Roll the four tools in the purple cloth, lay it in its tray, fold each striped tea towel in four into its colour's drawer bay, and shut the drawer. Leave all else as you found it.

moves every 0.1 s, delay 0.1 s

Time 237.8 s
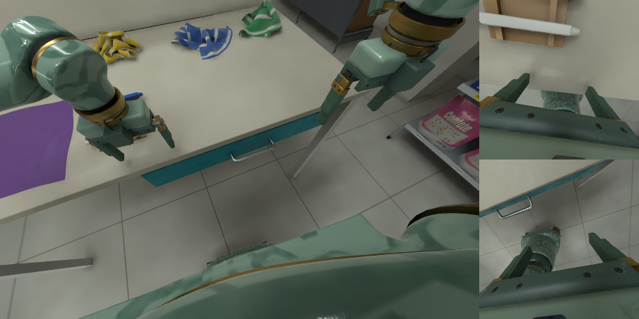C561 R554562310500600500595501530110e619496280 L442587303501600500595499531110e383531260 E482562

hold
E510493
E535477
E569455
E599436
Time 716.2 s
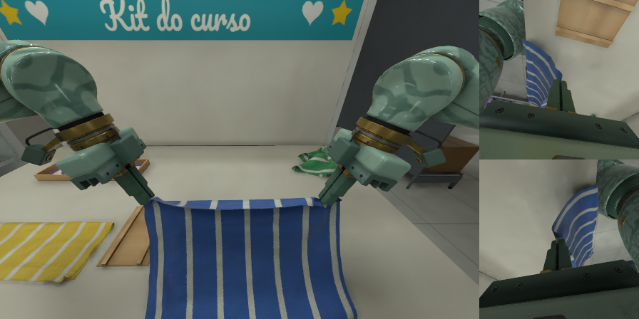C531 R541561310470595500499500400002e617524272 L455559309530595499500501600002e380523269 E500532

R500515532 L499515531
R500516534 L499514534
R500518535 L499514536
R500518535 L499516536
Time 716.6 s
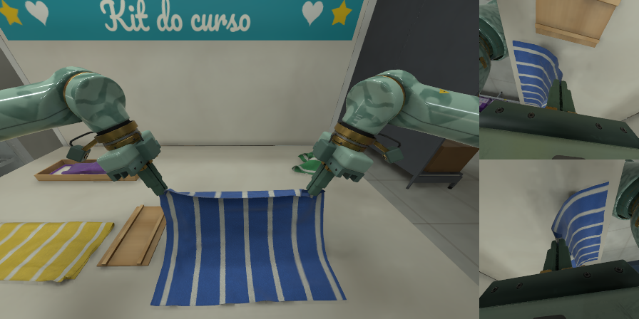C531 R541569325470595500500500400002e611528279 L454567325531595499500501600002e386526277 E500532

R500516534 L500515534
R500512528501500500500 L499513527
R501508519 L499509519
R501503509 L499504510
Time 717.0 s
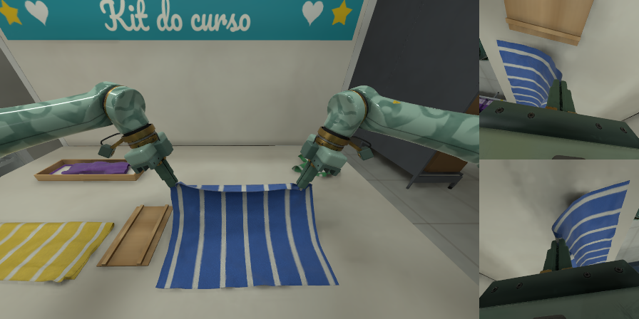C531 R541575337470595500500500400002e606530284 L454573336531595499500501600002e391528282 E500532

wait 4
L500498499
hold
hold
hold
R501497495 L501498495
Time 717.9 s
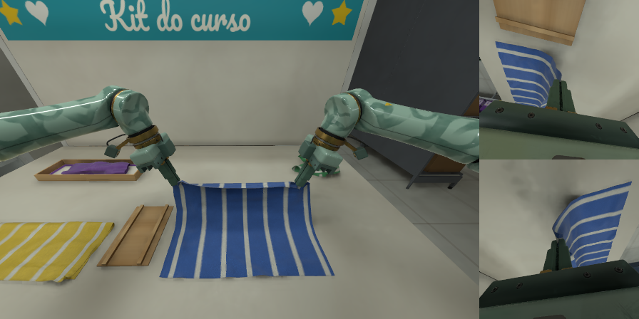C531 R541576340470595501500501400002e605530285 L454574339531595500500500600002e392528283 E500532

R501496490 L502497490
R501495485 L502496485
R500495482499499500500 L502497482501499500500
R500495481 L502498481
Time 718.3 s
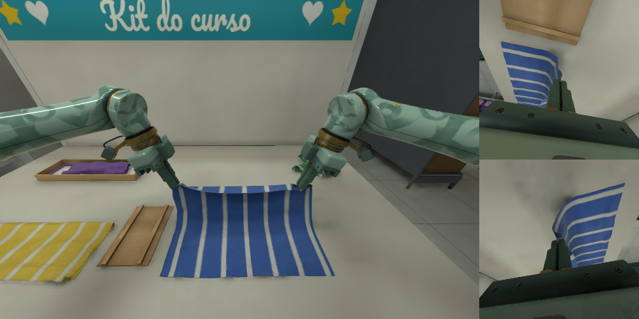C531 R541575335470595501500501400002e607530283 L455574335530595500499500600002e391528282 E500532

R500496481 L502499480
R500499482500500501500e509498492 L501500481
R500502483 L500502482
R500505482 L500505483
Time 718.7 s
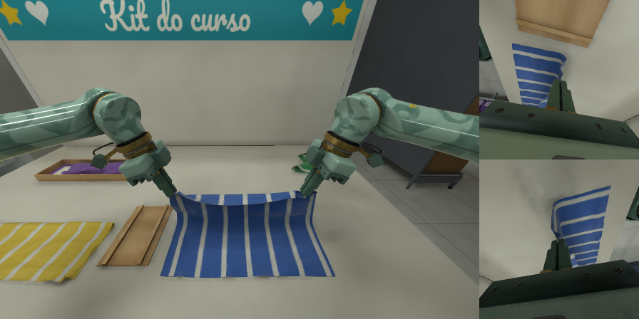C531 R541574328469595500500500400002e611530280 L456574327530595501499499600002e386529278 E500532

R500508481 L501508483
R501510482 L501510483
R501510483 L501512483
R500510484 L501511483
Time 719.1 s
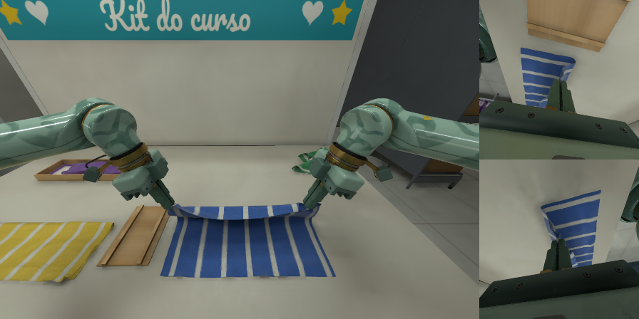C531 R542578320469595500500500400002e615531276 L456578320530595501499499600002e383531276 E500532

R500510484 L500510483
R500511485 L500511484
R500512485 L501512485e494503494
R500512486 L501512485e496501495
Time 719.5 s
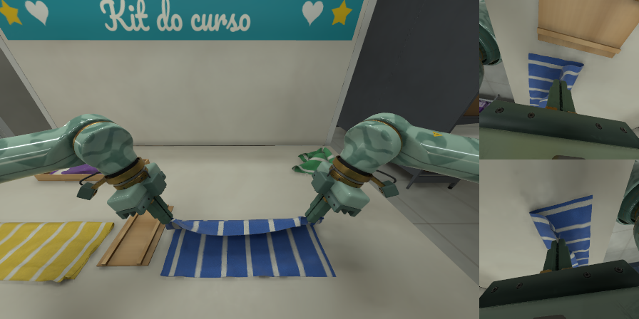C531 R541584313469595500500500400002e619535273 L456584313530595501499499600002e380534272 E500532

R500512486 L501511486e495504495
R500511487 L499511487
R501511488 L499511488
R501511489 L500511489
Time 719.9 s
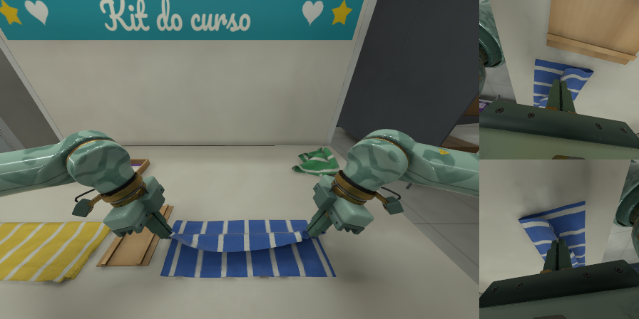C531 R541588309469595500500500400002e620537271 L456588308530595501499499600002e378535271 E500532

R500510490 L500511490
R500510491 L500511491
R500511491 L500512491
R501512491 L500512492
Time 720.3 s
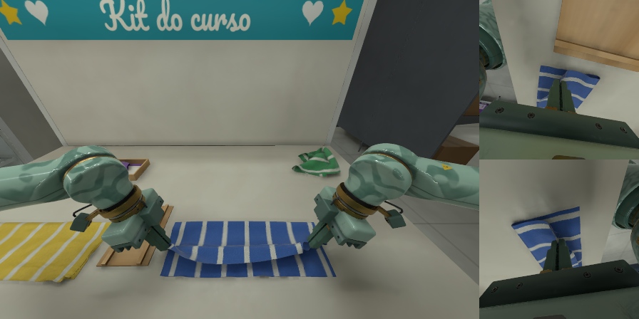C531 R542593304469595500500500400002e622539269 L457594303530595501499499600002e376538269 E500532

R501513491 L500512491
R500511493 L500511492
R500508495 L500508494
R500504497 L500504497
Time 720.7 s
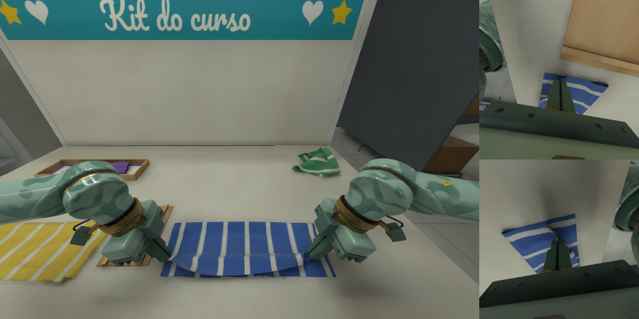C531 R542598302469595500500500400002e623541268 L457598301530595501499499600002e375540268 E500532

hold
hold
hold
hold
R500499499500500500515 L500500500500500500516
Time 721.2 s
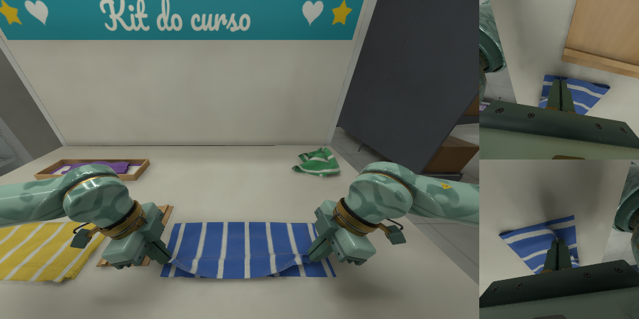C531 R542599301469595500500500400002e623542268 L457599300530595501499499600002e375541268 E500532

R500499499500500500535 L500499500500500499536
hold
R501499499500500499509 L499498500500501500503
R501498499 L499497500
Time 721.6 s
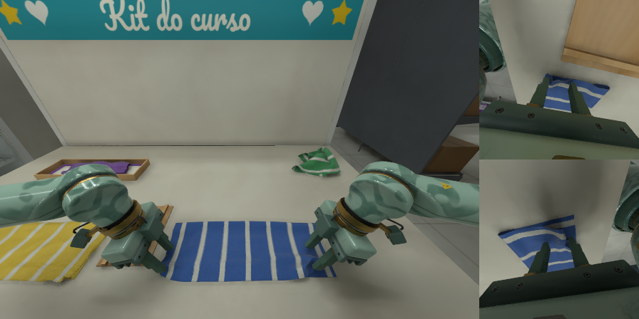C531 R542598301469595500500500400041e623542268 L457599300531595501499499600041e375541268 E500532

R501496499 L499495500
R502492499500499499500 L497491499500501501500
R503488499501499498500 L496487498501502502503
R504484500501499497500 L496484498501503503500
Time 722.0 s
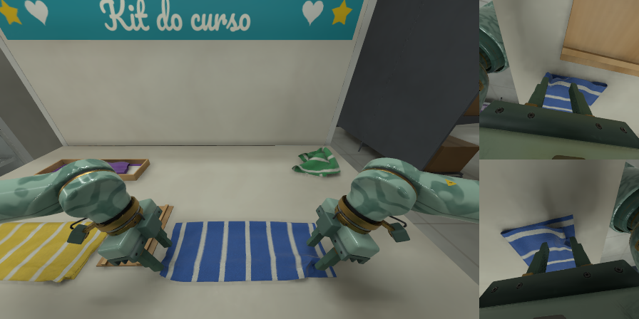C531 R543596301470596500501500400041e623541268 L456596300530595500501499600044e375540267 E500532

R504482499500498496506 L496482499501503504500
R503482499500498496500 L497482500501504504500
R503483500501498497496 L498484500501504503500
R503484503502496497500 L499484503502506503500
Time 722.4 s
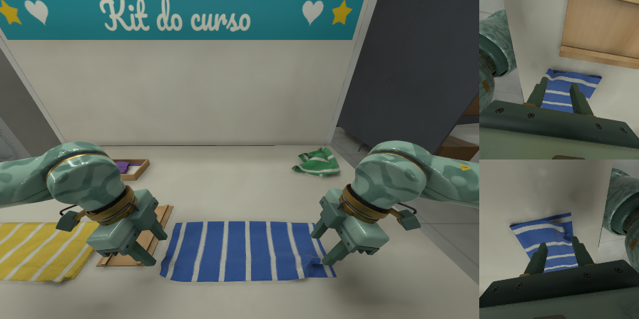C531 R544589301475597500503501400047e622537269 L454589300525597501506498600044e376536268 E500532

R502485507503494496500e494487505 L500484507503508503500
R502484513503492495500e492483507 L501484511504510504500
R502483517504489495500 L502483516505512504503
R502483521506487495500 L503482520506514504500
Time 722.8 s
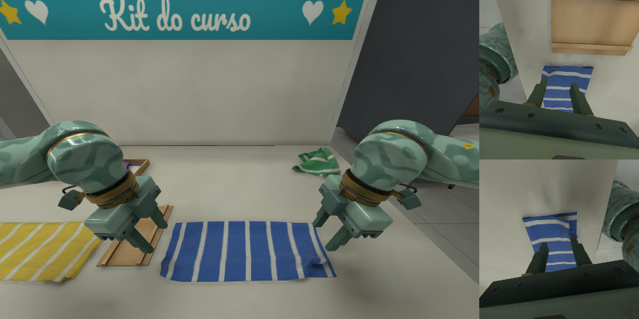C531 R545581306482598503516505401043e619530271 L454581305520598503521492597047e379530271 E500532

R501483524506486495503 L503482523506515504495e513484510
R501483527506484495500 L503483526507516504500e513483509
R502483529507483494496 L502484528508517504500
R503484529507484494500 L502485529508518505500
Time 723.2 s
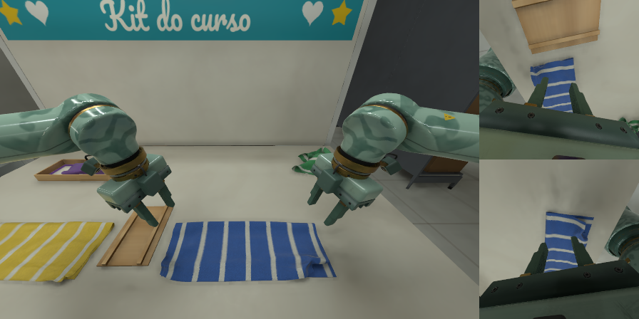C531 R546575316487599507536511407046e615525274 L455575315516598507541486590042e383525274 E500532

R502483529507484494500 L502484530508518505500
R501484529507484493500 L502484529507517505500
R500485529506484493500 L502486527506516505503
R500487527505485494500 L502487525506515505500
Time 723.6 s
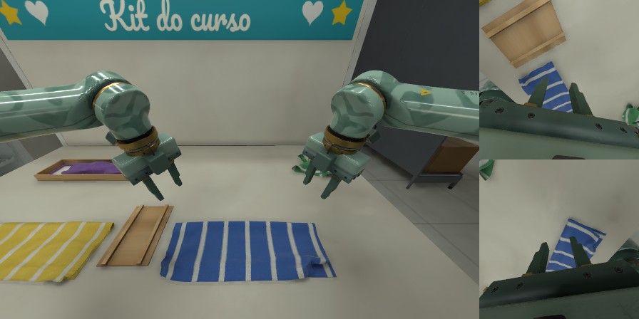C531 R547569329494599514558515420042e609520278 L456568327512598514564482575042e390520278 E500532

R500490524505487495503 L502489522506513505495
R500491521504489495500 L502491519505511504500
R501492518503491496496 L502492516504509503500
R501494512503493497500 L501494512503507502500
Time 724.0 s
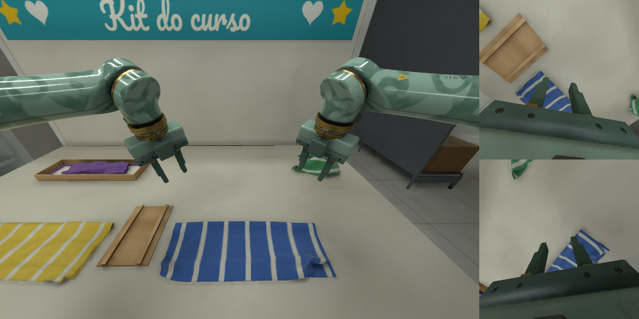C531 R547565339499598519573514433043e603516281 L457564337509598519578482560040e396516281 E500532

R501496507502496498500 L501496507502504502500
R501498503501498499500 L500497503502502501500
hold
hold
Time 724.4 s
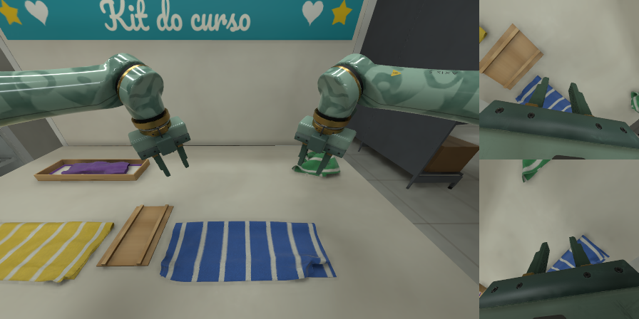C531 R547563342500598521577513438041e601514282 L457563340508597521582482555040e398515282 E500532

hold
B501497500
L500500499 B502488500
B504476500
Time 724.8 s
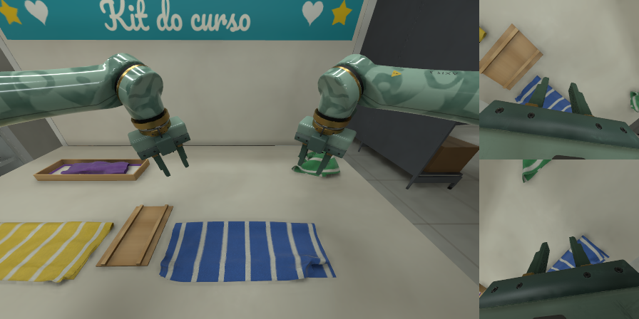C531 R548563342500598521577513437041e601515282 L457563340508597521581481555040e398515282 E500532

B507464500
B509454500
B510446501
B511440501
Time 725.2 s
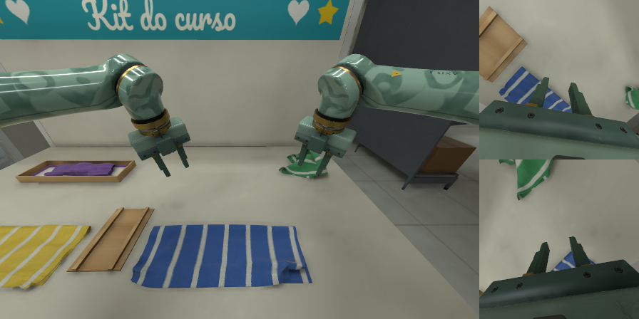C531 R547564342500598521577513437041e601514282 L457563340508597521581481555040e398515282 E500532

B512436500
B512436500
B511438500
B510444500
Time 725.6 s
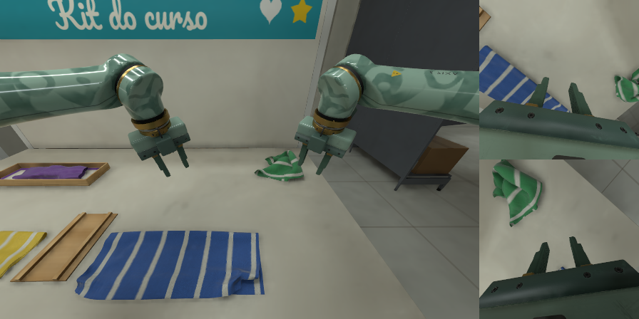C531 R547564342500598521577513437041e600514282 L457563340508597521581482555040e397515282 E500532

B509452500
B507462500
B505474500
B503486500
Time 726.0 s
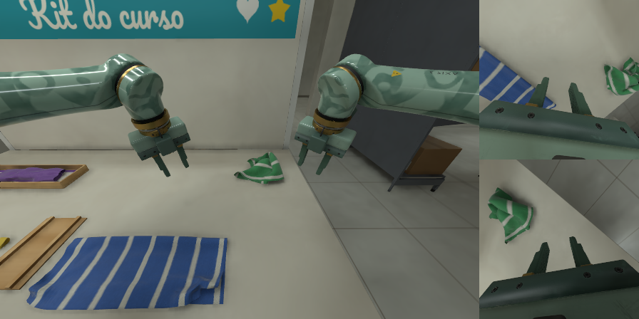C531 R547564342499598521577514437041e599514282 L457563340507597521582482555040e396515282 E500532

hold
hold
hold
hold
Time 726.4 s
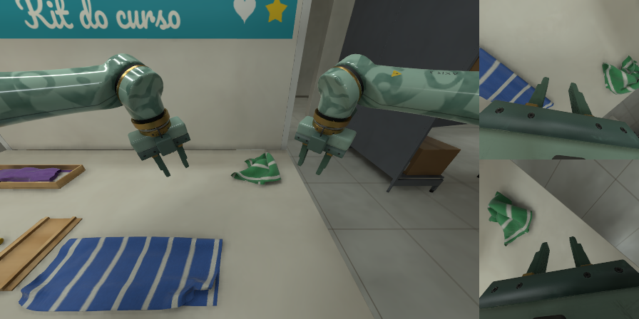C531 R547563342500598521577513437041e601515282 L457563340508597521581482555040e398515282 E500532

hold
hold
R499504504501497500503 L501500502501503500500
R499509510502495500500 L503501505503506500503
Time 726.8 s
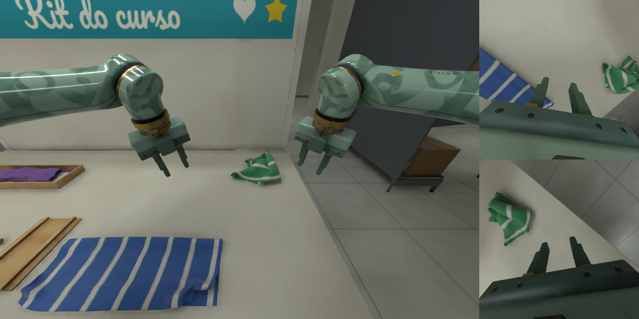C531 R547564343499598521578514439044e601515283 L457563340508597522582481554040e398515282 E500532

R498514516503492500495 L505502507504508500500
R497516520504490500500 L506503509506510500497
R496519524504488499500 L506503512507512500500
R496521527505486499504 L506503513507513500500
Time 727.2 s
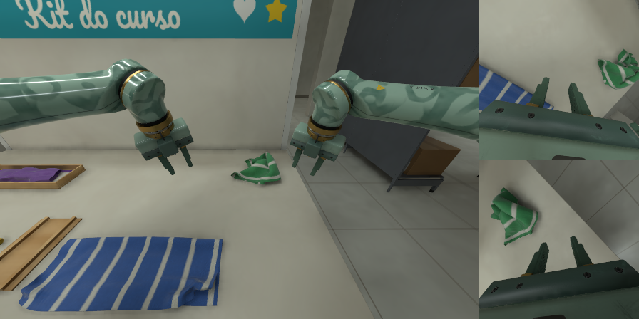C531 R546571351497597525586516451044e598520286 L460564344511595528589478540038e398517283 E500532

R495523529506486499500 L506504513508514500500
R495523529507486499500 L507504513508515501500
R495523528507486499500 L507504513508514501500
R495522525506487498500 L506503513508513501503
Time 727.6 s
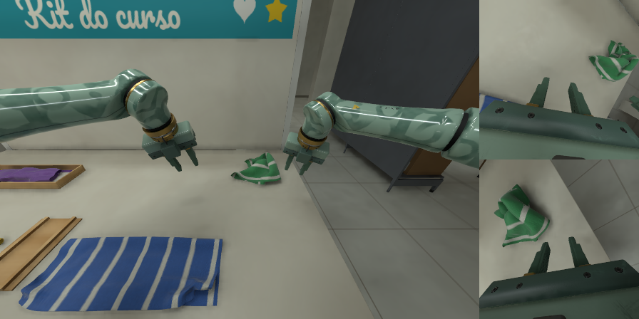C531 R544581363492595532594517471038e594527290 L463566350517592535595476518038e398520284 E500532

R496519522505489498500 L505502511507511501500
R497515519505491499500 L504502509506509501495
R498510515504493499503 L504502506505507501500
R499506509503495499500 L503501504504505501500
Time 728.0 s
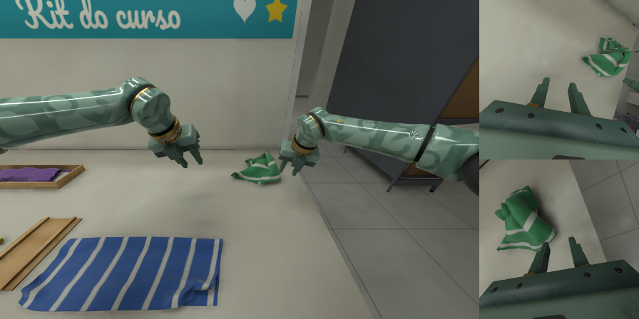C531 R543588371490593536597517484038e591531293 L464567354521589540597476503036e398522285 E500532

R499503504502498500497
L500500500
R500499500500500500500
hold
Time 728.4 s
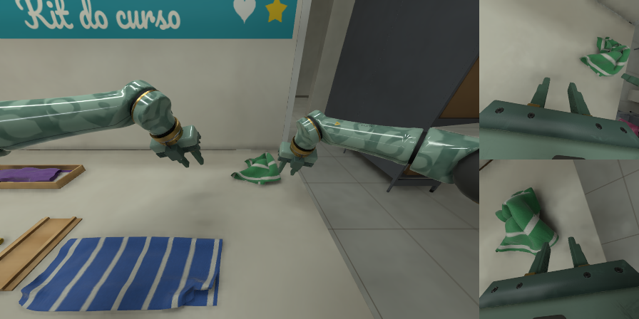C531 R542589373489592537598517488036e590533294 L465568355521588542597477499036e398522285 E500532

R500499499
hold
hold
hold
R501497499 L500500500499497498500
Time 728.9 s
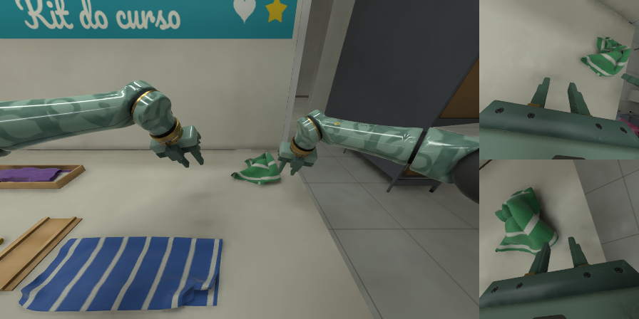C531 R542589373489592537598516488036e590533294 L465568355521588542597477499036e398522285 E500532

R502496498500501500505 L501501501499495495500
R503494497500502501500 L501501501499493493500
R503493496500502501500 L501501502498492492500
R503491496500502501500 L502502503498491492500
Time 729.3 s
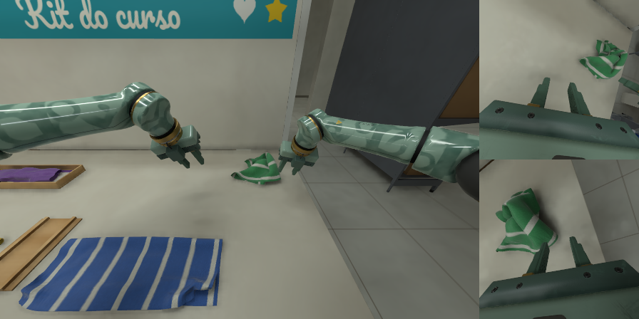C531 R543588372489592537598517486041e591532293 L465568356524588542596471506036e397524285 E500532

R503492496500503501500 L502503503498491491500
R503492496500504502500 L502503503498490491500
R503492496500504502500 L502503503497490490500
R503492495500503502500 L502502503496489489500
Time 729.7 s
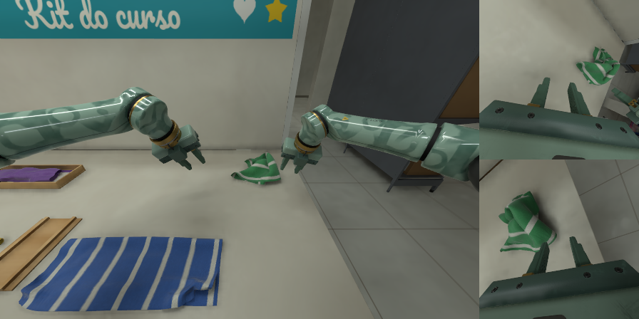C531 R545585371489592538596519481041e594531292 L466570357530586542588458522036e396528286 E500532

R502492494500504502500 L502504503496489489503
R503492494499505503500 L503504504496488489500
R503492493499505504500 L503504504496488488496
R503492492500506505500 L504503504495488487500
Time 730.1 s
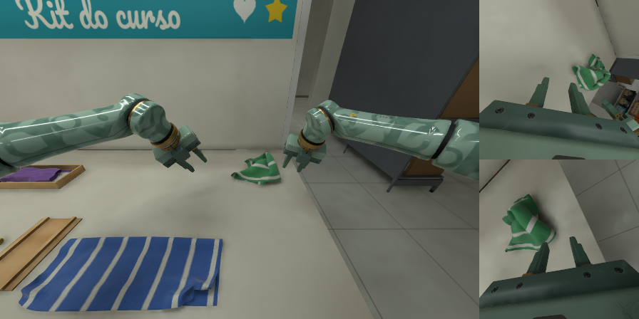C531 R546582369488592538594523475041e596529290 L467572359536583543575447539039e395533286 E500532

R502492492500507506500 L504504504494488487500
R502492492500507507500 L504504504494488488500
R503493491499508508505 L504504505494488487500
R503492490499508508500 L504504505493488487500
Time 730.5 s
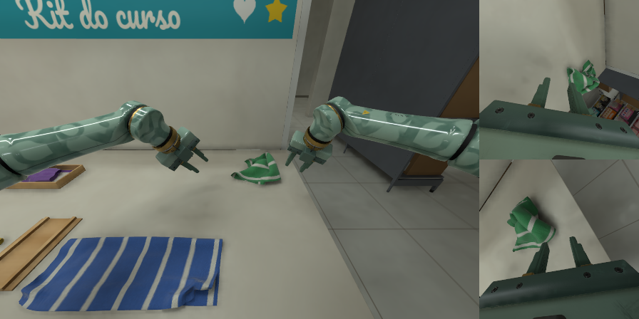C531 R547579365483590539589531466041e602529287 L469574361544579543556439556035e394537286 E500532

R504492489499508509500 L504505505493489487503
R504492489499509510497 L505505505493489487500
R503492488498510511500 L505506505492488487495
R503491488498510512500 L505505506492489487500
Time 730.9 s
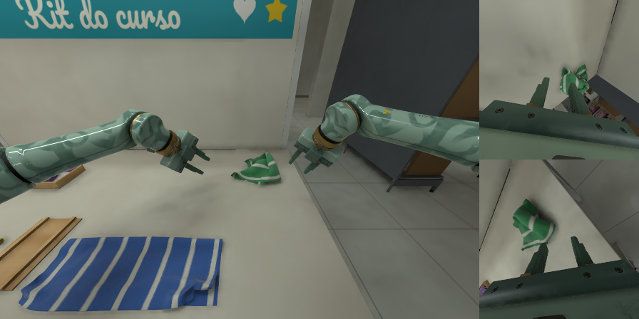C531 R548576362477589540580541456045e606530284 L470576363550575542536437569038e394541287 E500532

R504491487498509512500 L505506506492489487500
R505491486497509513500 L506505506491489487500
R504490486497510513500 L505506505491490487500
R503490486497510514500 L505505505491491487500
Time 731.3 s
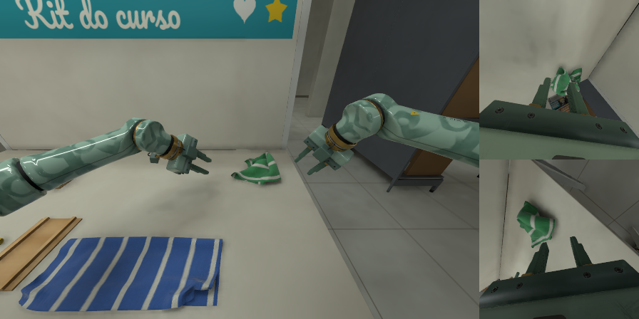C531 R550572356466584542562553442043e615533277 L473579366558570542508444582033e396548287 E500532

R503492486496510514505 L505506505491491488500
R503492486495509514500 L506506505491491488500
R503491486495509514500 L506506505490491489500
R503491485494509515500 L505505505490492489500
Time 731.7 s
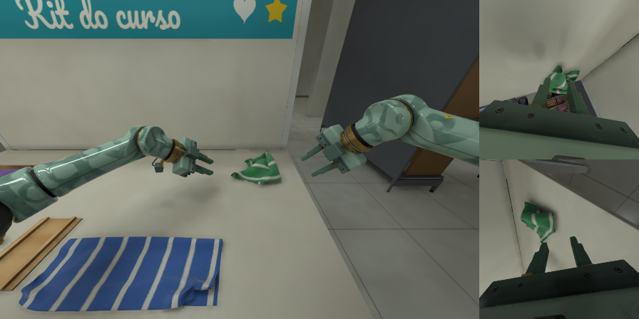C531 R551568350456579542541560431043e621536270 L475582369565564541488456589033e398553288 E500532

R504492485494509515503 L505506505491493490500
R504492486493508515500 L506505506492493490500
R503492486493507515500 L506505506492493491500
R503492486493507514500 L505505505492494491500
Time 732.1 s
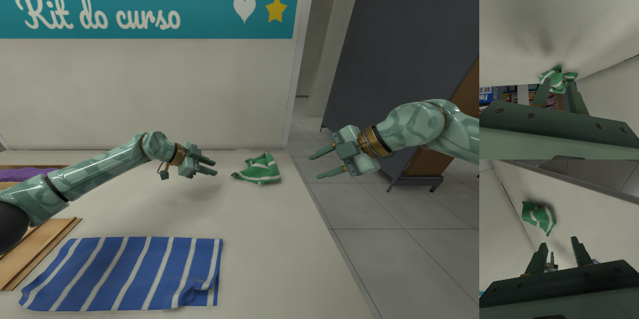C531 R552565345446573542521560423046e625539265 L477584371569561539474470592033e400556289 E500532

R503492486492507514500 L505506504492495492500
R503492486492506514500 L505506505493495493500
R503492486492506514500 L506506505493496494500
R504492486492506514500 L506506504494497494500
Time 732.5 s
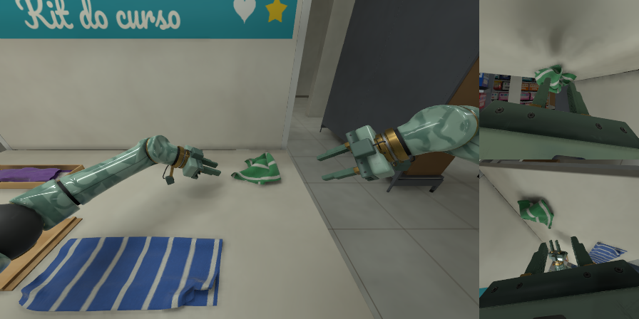C531 R554561338435564540498552414046e630542257 L480587374573556538463486592033e404560291 E500532

R503493486491505513504 L505506504495497495503
R502494487491504512500 L506506504496497496500
R502494488491503512497 L506505504496497496496
R502494488492503512500 L506506504497498497500
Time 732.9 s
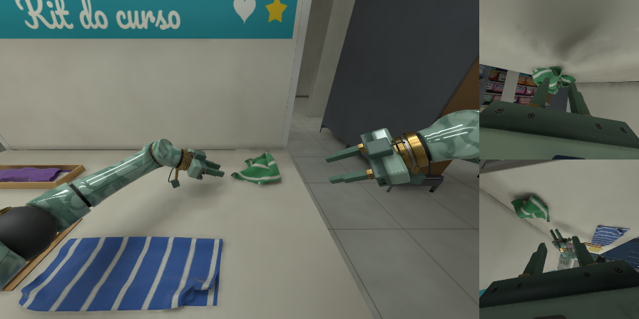C531 R555559333426556538483538409050e633543251 L483590376576554537459496591036e408562292 E500532

R502494489492503511500 L506506503
R502495489492502510500 L506506503
R502494490492502509500 L506506504500500499500
R502494491492502509500 L507507504
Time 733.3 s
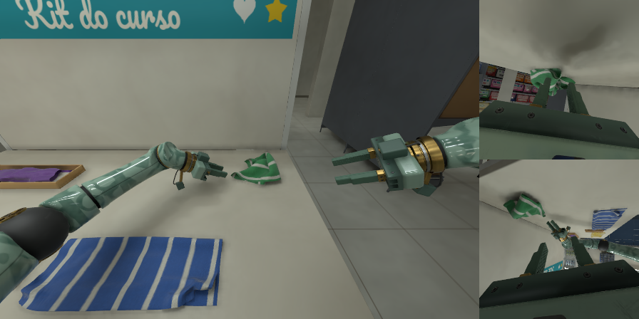C531 R556557329420549535475526407047e634544247 L485593377576553537457499591032e410564293 E500532

R502495492493501508500 L508507503
R501496492494501507500 L509507504
R501497493494501507500 L509507504
R501497494494500506500 L509507504
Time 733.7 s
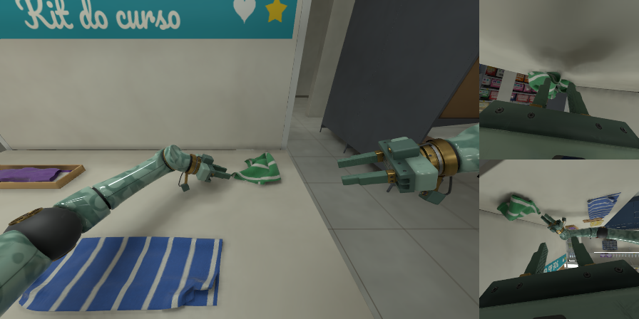C531 R556555325416543532470512405047e635544244 L488596379577552536458500591032e415565294 E500532

R501497495495500505500 L509507503
R501497495497500504500 L508506503
R500497495497500503500 L507505502
R500498497498500502500 L504504502
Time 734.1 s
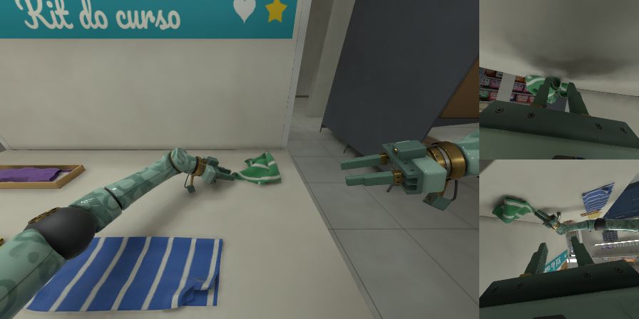C531 R557554323413538530469503405047e635545242 L492599381577552536458500591032e420566295 E500532

R500499498499500501500 L503502501
hold
hold
hold
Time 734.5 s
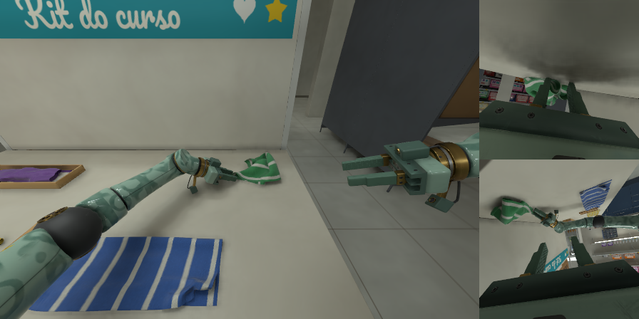C531 R557553322412537529469500405047e635545242 L494600381577553536458500591032e422567295 E500532

hold
L500500500500500500483
hold
hold
L500499499
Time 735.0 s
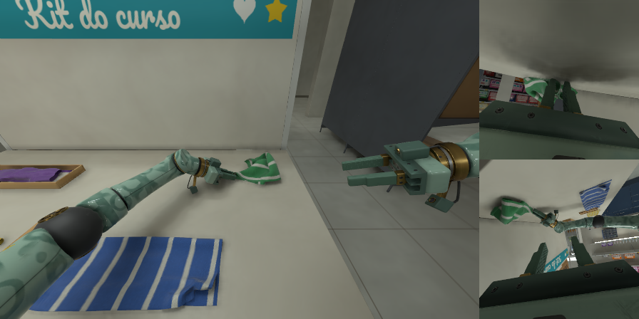C531 R557553322412537529469500405047e635545242 L494601382577553536458500591015e422567295 E500532

L500499499500500500485
hold
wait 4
L500496499500499500500
L500492499499499500500
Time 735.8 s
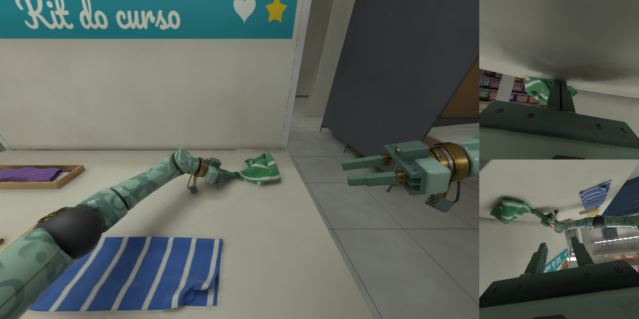C531 R557553322412537529469500405047e635545242 L494600381577553536457500591002e422567295 E500532

L500489498498499500500
L501487497498499500500
L501484497498498500500
L501483497497498500500
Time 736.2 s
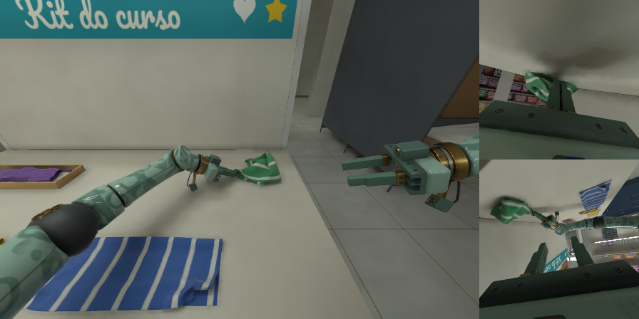C531 R557553322412537529469500405047e635545242 L494597381576553537456502590002e421565296 E500532

L501481497497498499500
L501481497496498499500
L501481497495498499500
L502480497495497499500
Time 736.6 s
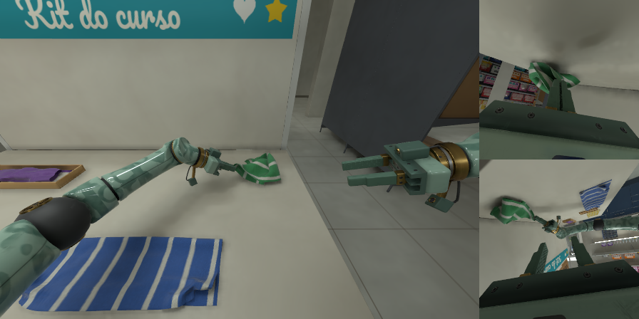C531 R557553322412537529469500405047e635545242 L494589380575554537453506588002e419560296 E500532

L502480496494496498500
L502479495493495497500
L502478495492494496500
L503478495490493496500
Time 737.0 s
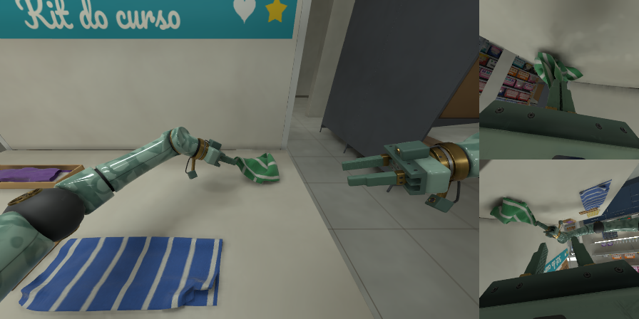C531 R557553322412537529469500405047e635545242 L495581378575556536448515584002e417556297 E500532

L503477495489493496500
L504476494489492496500
L503475494488491495500
L503475493487491494500
